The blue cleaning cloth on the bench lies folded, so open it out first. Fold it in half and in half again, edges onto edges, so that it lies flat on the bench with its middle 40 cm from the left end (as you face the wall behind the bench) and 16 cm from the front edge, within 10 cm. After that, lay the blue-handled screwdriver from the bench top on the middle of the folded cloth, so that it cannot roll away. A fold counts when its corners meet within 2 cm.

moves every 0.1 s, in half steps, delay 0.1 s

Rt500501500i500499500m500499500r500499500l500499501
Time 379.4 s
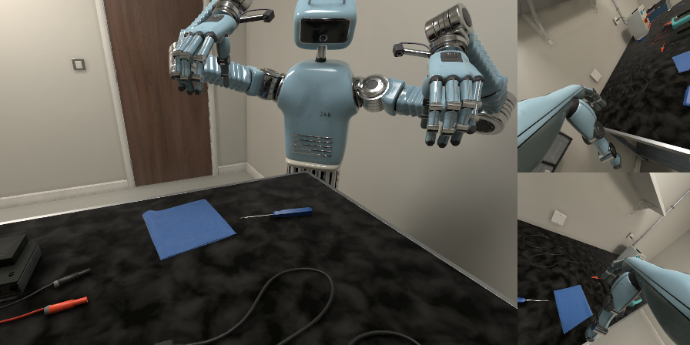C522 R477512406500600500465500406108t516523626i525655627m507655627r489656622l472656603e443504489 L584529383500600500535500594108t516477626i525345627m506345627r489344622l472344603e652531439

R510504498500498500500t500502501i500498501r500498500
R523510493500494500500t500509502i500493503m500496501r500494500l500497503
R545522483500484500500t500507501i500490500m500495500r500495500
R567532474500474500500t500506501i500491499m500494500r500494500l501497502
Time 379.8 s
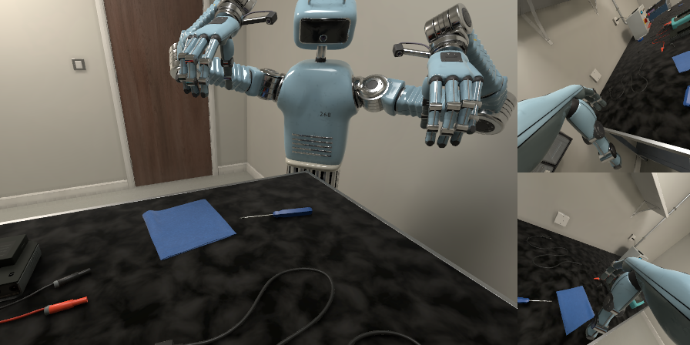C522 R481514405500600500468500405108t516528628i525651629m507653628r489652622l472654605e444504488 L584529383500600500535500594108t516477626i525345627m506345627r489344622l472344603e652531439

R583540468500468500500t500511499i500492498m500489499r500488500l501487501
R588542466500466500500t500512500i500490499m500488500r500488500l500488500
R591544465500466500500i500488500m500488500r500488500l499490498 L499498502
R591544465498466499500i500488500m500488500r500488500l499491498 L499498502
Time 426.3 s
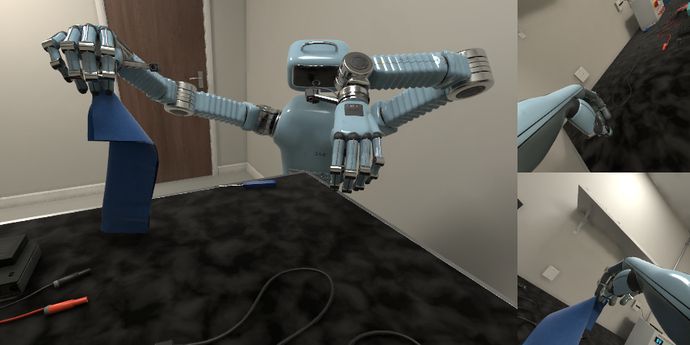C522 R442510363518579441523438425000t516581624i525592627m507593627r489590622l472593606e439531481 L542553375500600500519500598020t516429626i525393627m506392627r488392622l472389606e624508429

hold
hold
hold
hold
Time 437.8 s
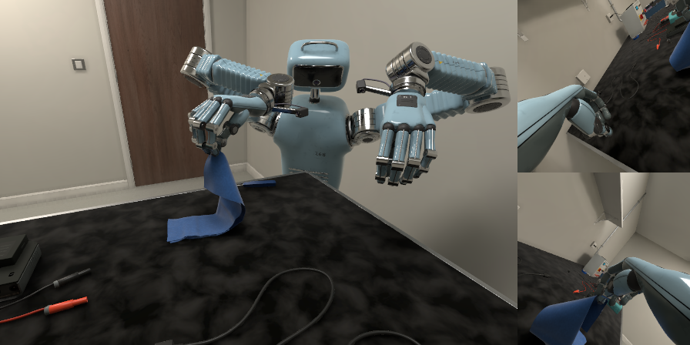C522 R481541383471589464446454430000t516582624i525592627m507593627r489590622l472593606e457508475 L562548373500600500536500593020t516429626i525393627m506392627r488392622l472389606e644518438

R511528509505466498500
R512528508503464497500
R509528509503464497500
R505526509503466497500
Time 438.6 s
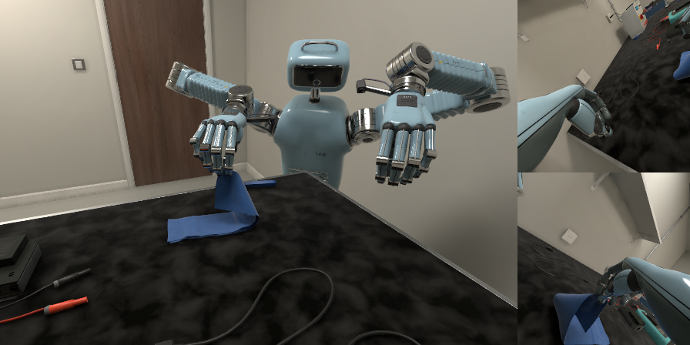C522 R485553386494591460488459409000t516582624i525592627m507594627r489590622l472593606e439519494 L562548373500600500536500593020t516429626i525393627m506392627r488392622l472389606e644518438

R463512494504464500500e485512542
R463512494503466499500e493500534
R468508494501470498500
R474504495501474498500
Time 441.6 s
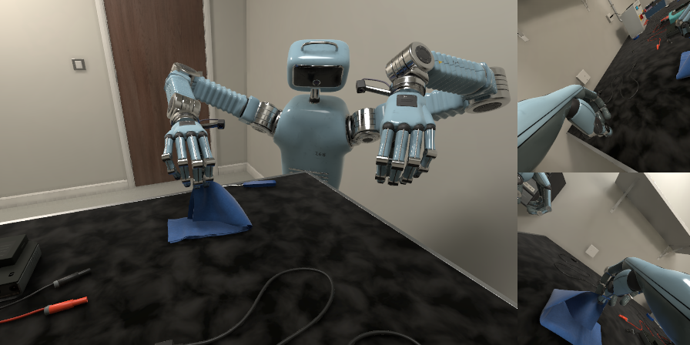C522 R473556379512591461525459412000t516582624i525592627m507594628r489590622l472593606e437519502 L562548373500600500535500593020t516429626i525393627m506392627r488392622l472389606e644518438

R481500465495498497500
R480504467
R480506471
R483506475
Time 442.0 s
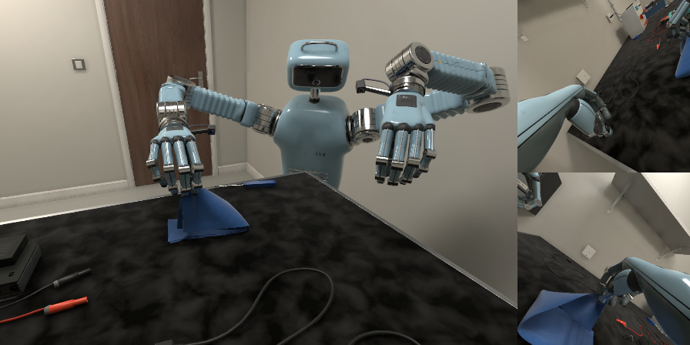C522 R469557371514590458526456414000t516582624i525592627m507594628r489590622l472593606e435528495 L562548373500600500536500593020t516429626i525393627m506392627r488392622l472389606e644518438

R487504481
R492504490499500502500
hold
hold
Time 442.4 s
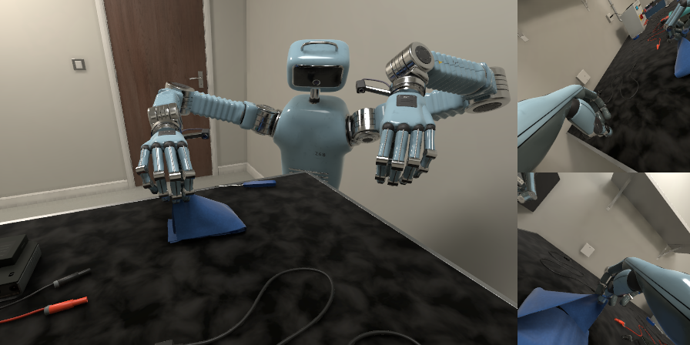C522 R467558367513590458526456414000t516582624i525592627m507594628r489590622l472593606e435532491 L562548373500600500536500593020t516429626i525393627m506392627r488392622l472389606e644518438

hold
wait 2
R498498490
R494500480
R492504479
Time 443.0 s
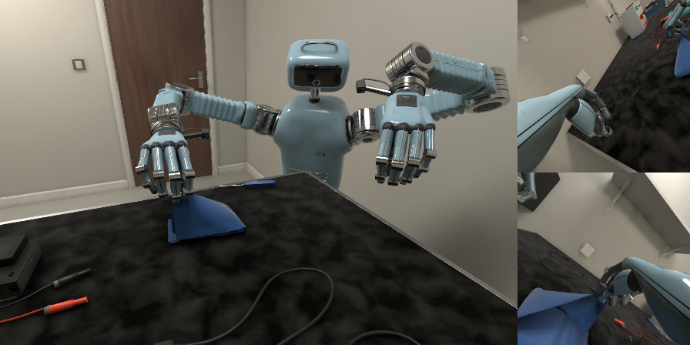C522 R467558367513590458526456414000t516582624i525592627m507594628r489590622l472593606e435533491 L562548373500600500536500593020t516429626i525393627m506392627r488392622l472389606e644518438

R491506487
R491506505
R489510524
R489514533
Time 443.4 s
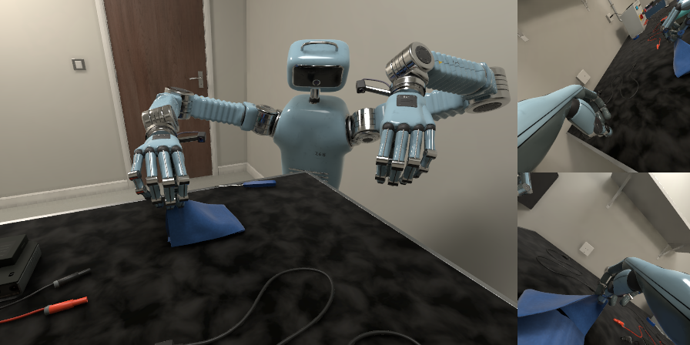C522 R465559364513590458527456414000t516582624i525592627m507594628r489590622l472593606e435535488 L562548373500600500535500593020t516429626i525393627m506392627r488392622l472389606e644518438

R489518534
R489522533
R490524531
R491526529
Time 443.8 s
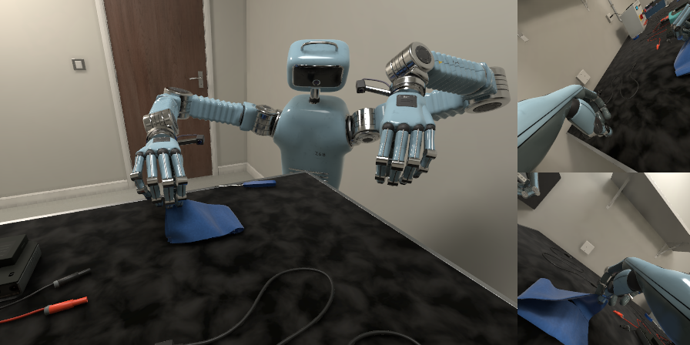C522 R462563371513590458526456414000t516582624i525592627m507594628r489590622l472593606e432537495 L562548373500600500536500593020t516429626i525393627m506392627r488392622l472389606e644518438

R493530525
R496530518
R499530513
R498526510
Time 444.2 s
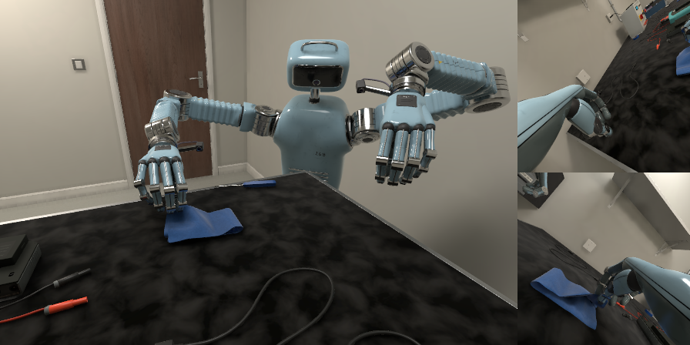C522 R460569376513590458526456414000t516582624i525592627m507594628r489590622l472593606e430539500 L562548373500600500536500593020t516429626i525393627m506392627r488392622l472389606e644518438

R497522507
hold
R502504501
hold
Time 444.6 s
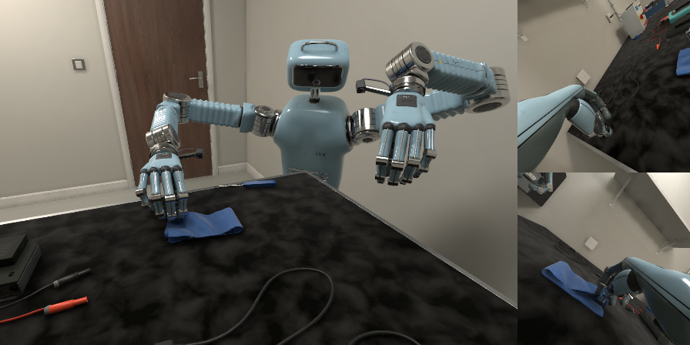C522 R460574378513590458526456414000t516582624i525592627m507594628r489590622l472593606e430542502 L562548373500600500536500593020t516429626i525393627m506392627r488392622l472389606e644518438

hold
R500496500
R502488496e502488496
R503476493e503484493
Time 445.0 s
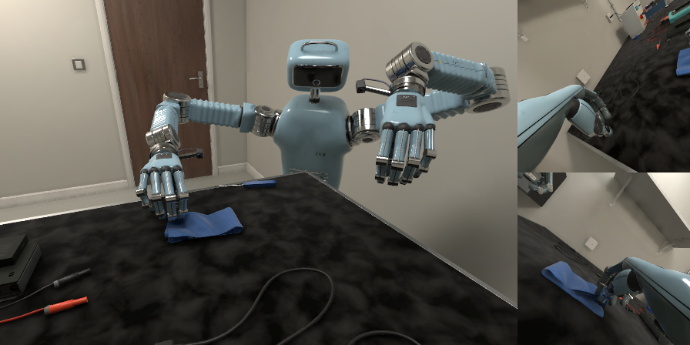C522 R460574377513590458526456414000t516582624i525592627m507594628r489590622l472593606e430542501 L562548373500600500536500593020t516429626i525393627m506392627r488392622l472389606e644518438

R504460486e509482491
R505452480e509478484
R510450474e513474477
R513454471
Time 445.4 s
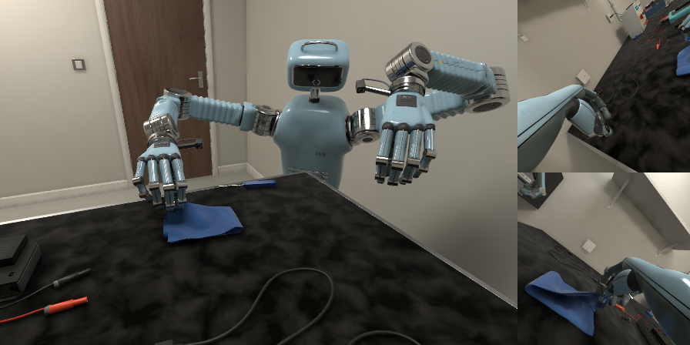C522 R461565374513590458526456414000t516582624i525592627m507594628r489590622l472593606e431538499 L562548373500600500535500593020t516429626i525393627m506392627r488392622l472389606e644518438

R513464466
R512472464
R512482470
R509490476
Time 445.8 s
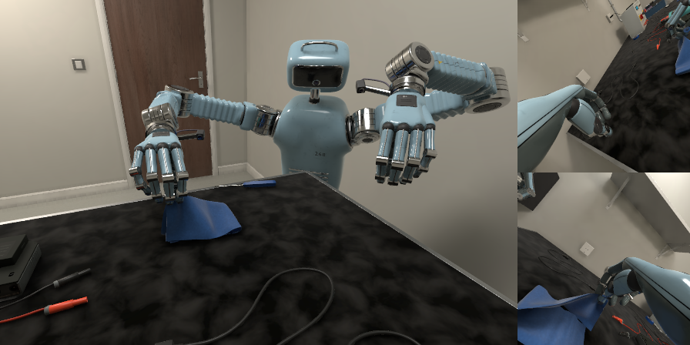C522 R464558366513590458526456414000t516582624i525592627m507594628r489590622l472593606e434534492 L562548373500600499535500593020t516429626i525393627m506392627r488392622l472389606e644518438

R504496486
R502498496
hold
hold
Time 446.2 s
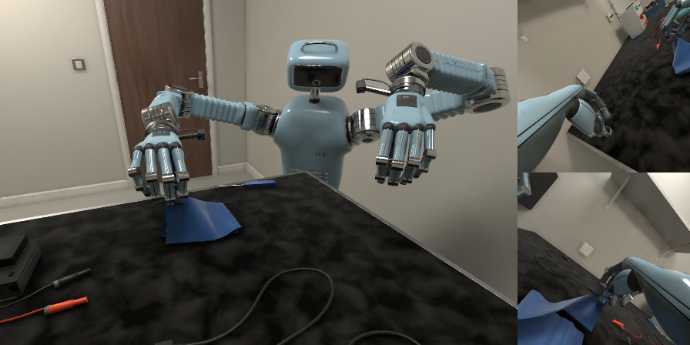C522 R465557364513590458526456414000t516582624i525592627m507594628r489590622l472593606e435534488 L562548373500600500536500593020t516429626i525393627m506392627r488392622l472389606e644518438

hold
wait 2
R503508503
R506516507
R502518514
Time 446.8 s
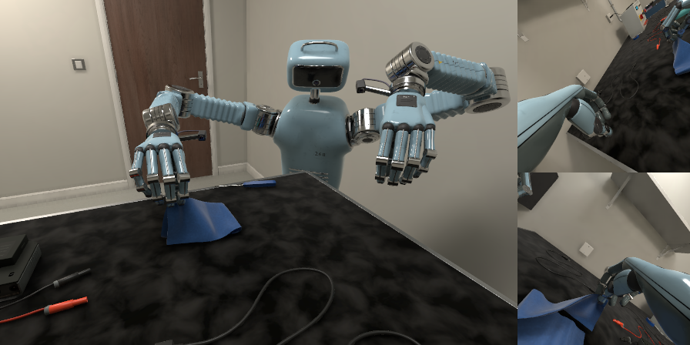C522 R465559364513590458526456414000t516582624i525592627m507594628r489590622l472593606e435534489 L562548373500600500536500593020t516429626i525393627m506392627r488392622l472389606e644518438

R499514522
R491512529
R488512532
R489516534
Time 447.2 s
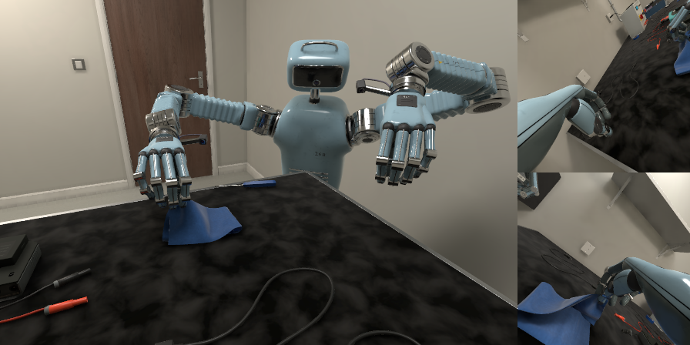C522 R464562369513590458526456414000t516582624i525592627m507594628r489590622l472593606e434534493 L562548373500600500536500593020t516429626i525393627m506392627r488392622l472389606e644518438

R489518534
R487524534
R488526530
R493528525
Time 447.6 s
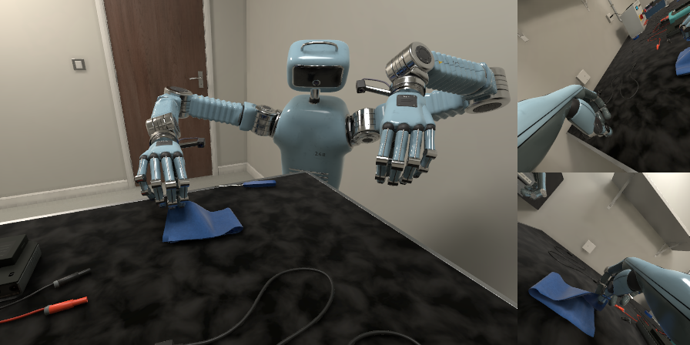C522 R461567377513590458526456414000t516582624i525592627m507594628r489590622l472593606e431537501 L562548373500600500536500593020t516429626i525393627m506392627r488392622l472389606e644518438

R494528522
R495526515
R497522512
R499512506
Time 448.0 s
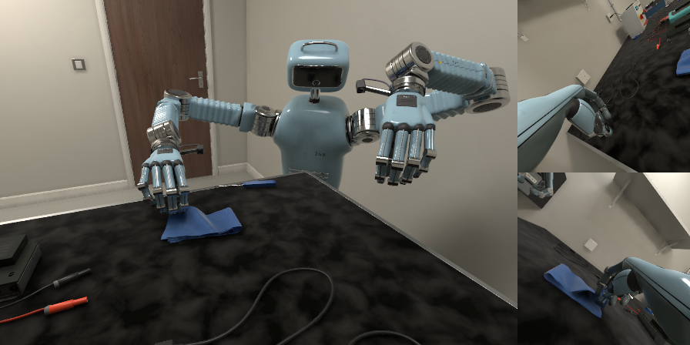C522 R460572380513590458526456414000t516582624i525592627m507594628r489590622l472593606e430540504 L562548373500600500536500593020t516429626i525393627m506392627r488392622l472389606e644518438

R499504502
hold
hold
R507488499
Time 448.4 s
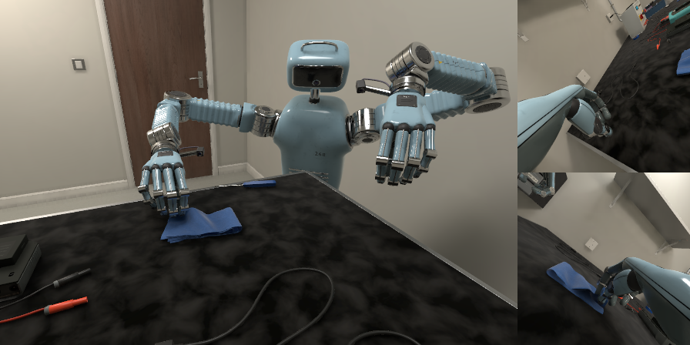C522 R460574381513590458526456414000t516582624i525592627m507594628r489590622l472593606e429541505 L562548373500600500535500593020t516429626i525393627m506392627r488392622l472389606e644518438

R515474496
R524458491
R534448489e519442482
R543448487
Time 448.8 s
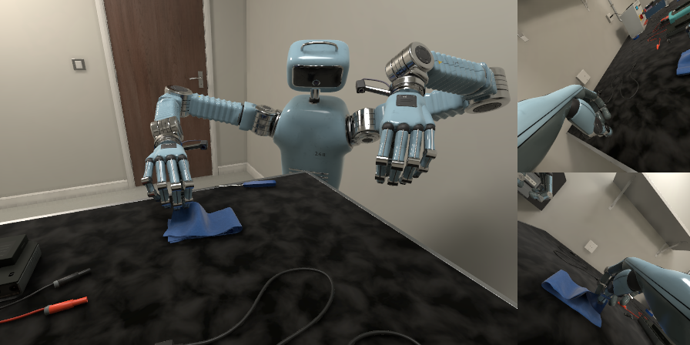C522 R464567379513590458526456414000t516582624i525592627m507594628r489590622l472593606e430536503 L562548373500600500535500593020t516429626i525393627m506392627r488392622l472389606e644518438

R547452484
R538460480
R527466475
R512480464
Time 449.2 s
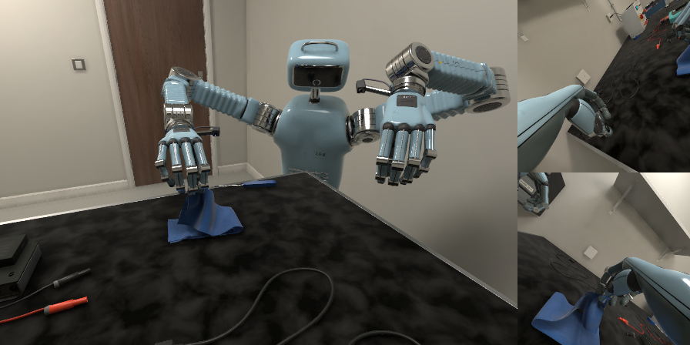C522 R472558375513590458526456414000t516582624i525592627m507594628r489590622l472593606e436522498 L562548373500600500535500594020t516429626i525393627m506392627r488392622l472389606e644518438

R497492454
R484504458
R481506465
R481506474
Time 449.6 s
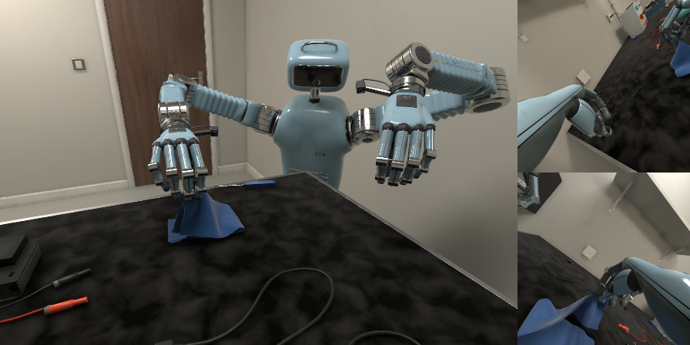C522 R472557366513590459527457414000t516582624i525592627m507594628r489590622l472593606e437526490 L562548373500600500535500593020t516429626i525393627m506392627r488392622l472389606e644518438

R485508480
R490504489
hold
hold
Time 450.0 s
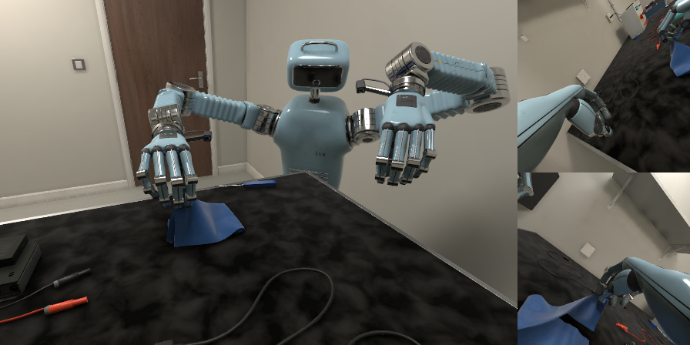C522 R469558362513590458526456414000t516582624i525592627m507594628r489590622l472593606e437532487 L562548373500600500536500593020t516429626i525393627m506392627r488392622l472389606e644518438

hold
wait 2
R503508503
R504516506
R499518513
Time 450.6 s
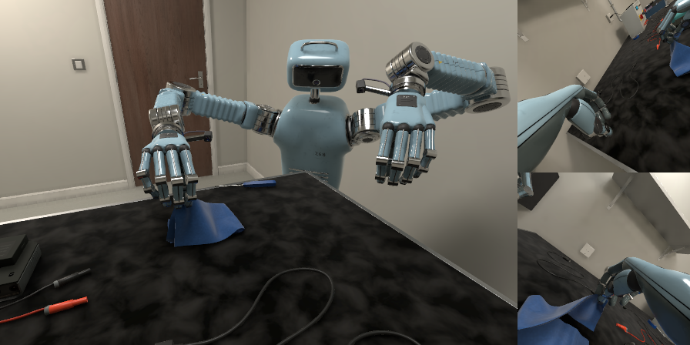C522 R469558363513590458526456414000t516582624i525592627m507594628r489590622l472593606e437531487 L562548373500600500536500593020t516429626i525393627m506392627r488392622l472389606e644518438

R490512522
R487512529
R484512530
R482516529
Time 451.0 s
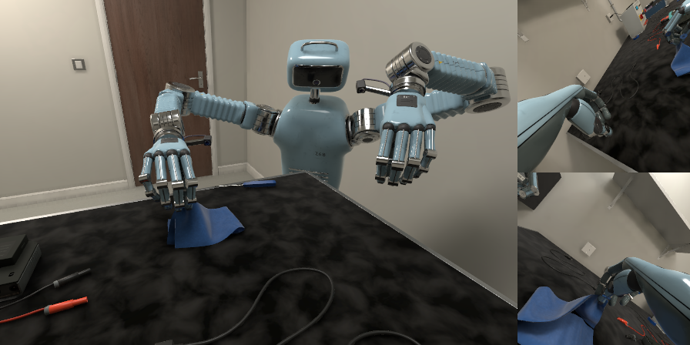C522 R468562367513590458526456414000t516582624i525592627m507594628r489590622l472593606e435532491 L562548373500600500536500593020t516429626i525393627m506392627r488392622l472389606e644518438

R481518531
R482522529
R484526526
R486528522
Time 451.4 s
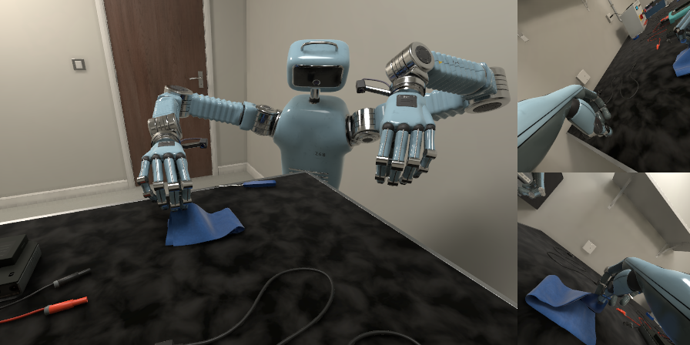C522 R463566373513590458526456414000t516582624i525592627m507594628r489590622l472593606e432536497 L562548373500600500536500593020t516429626i525393627m506392627r488392622l472389606e644518438

R489528519
R492524514
R494520508
R496512505
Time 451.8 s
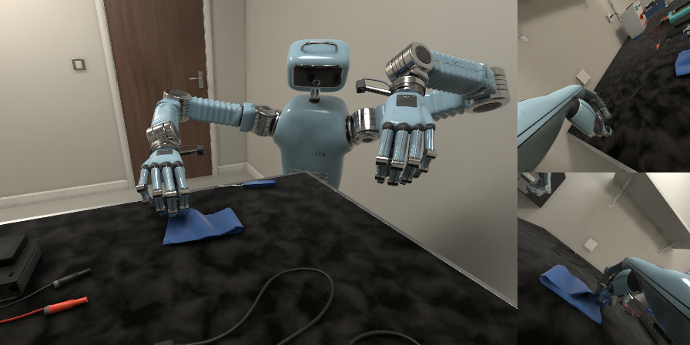C522 R461572377513590458526456414000t516582624i525592627m507594628r489590622l472593606e430540501 L562548373500600500536500593020t516429626i525393627m506392627r488392622l472389606e644518438

hold
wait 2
Rt501508498i498493497
Rt501506499i499497499m499499499r500503500l500503501
Rt501498501i500506500m500506499r500510500l500510501
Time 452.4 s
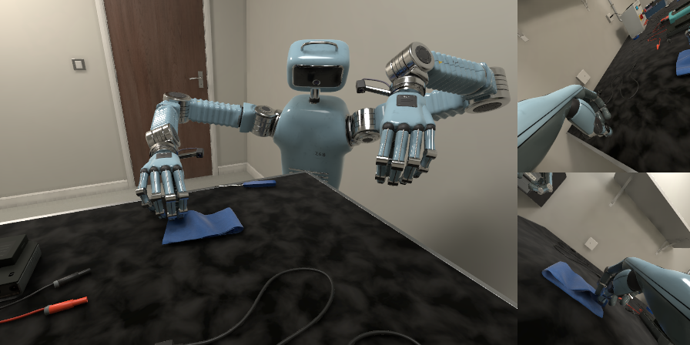C522 R460573378513590458526456414000t516582624i525592627m507594628r489590622l472593606e430541501 L562548373500600500535500593020t516429626i525393627m506392627r488392622l472389606e644518438

Rt501493502i500512500m500510499r500512500l500513500
Rt501490502i500512500m500510500r500512500
Rl500506499
R502496501t500497500i500502500m500502500r500503500l500503500
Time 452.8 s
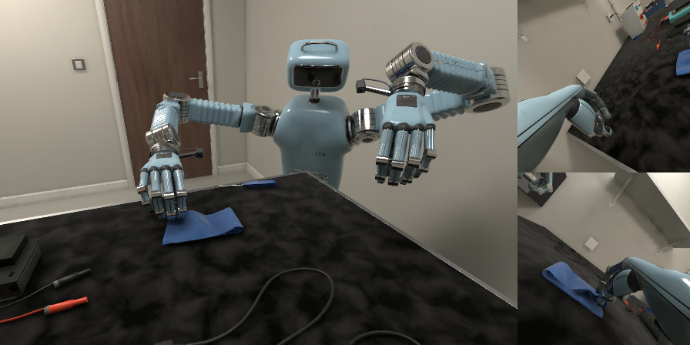C522 R460573378513590458526456414010t516576626i525603627m507603627r489602622l472605606e430541501 L562548373500600500535500593020t516429626i525393627m506392627r488392622l472389606e644518438

R502484501t499498501
R501468503t500499501r500496500l500497500
R508454510502500501500r500501500l500501500e508460510
R521450521506502501500t500498500i500503500m500503500r500504500l500504500e510446516
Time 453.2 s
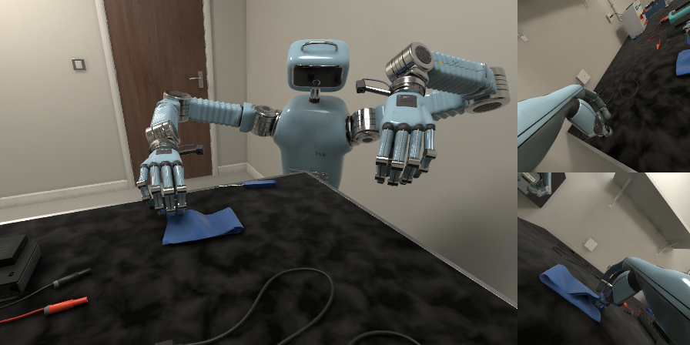C522 R460570378513590458526456414016t516573627i525605627m507605627r489605622l472607606e430540502 L562548373500600500536500593020t516429626i525393627m506392627r488392622l472389606e644518438

R537466539511504501500
R552490555516506503500
R562502566518506504500t500497499i500503500m500503500r500503500l500503500
R569502571520506505500t500497500i500501500m500501500r500501500l500501500
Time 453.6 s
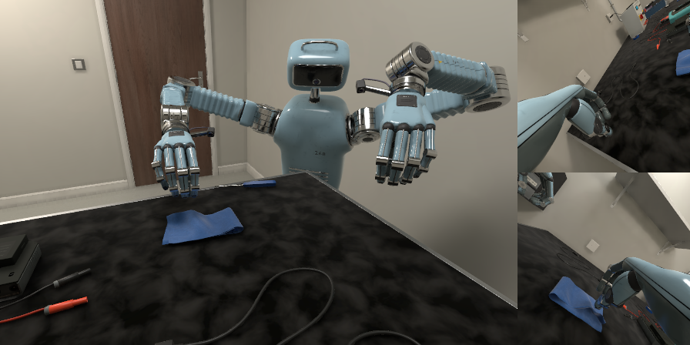C522 R468564386511593465525463410020t516571627i525607627m507608627r489608622l472611606e433527507 L562548373500600500535500593020t516429626i525393627m506392627r488392622l472389606e644518438

R571504575522508506500t500494500i500504500m500504500r500504500l500504500
R573504575522508504500t500495501i500499500m500499500r500499500l500499500
R575502576522506504500t500496500i500505500m500505500r500505500l500505500
R573502575522506504500t500500499i500500501m500500501r500499500l501498500
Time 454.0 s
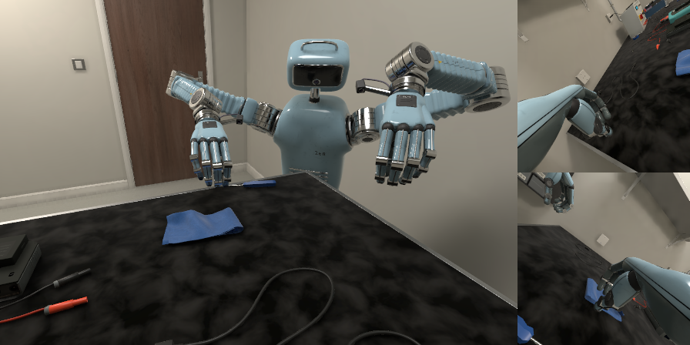C522 R482565403506597478520478405029t516565628i525610627m507610627r489611622l472614606e433524513 L562548373500600500536500593020t516429626i525393627m506392627r488392622l472389606e644518438

R573504575522506504500t500498498i500507500m500507500r500507500l501507500
R572506573522506504500t500502499i499500500m500501500r500501500l501500500e516468483
R558506560520504505500t500497500i500505500m500505500r500506500l500506500e517466482
R541504541514502502500i500503500r500503500
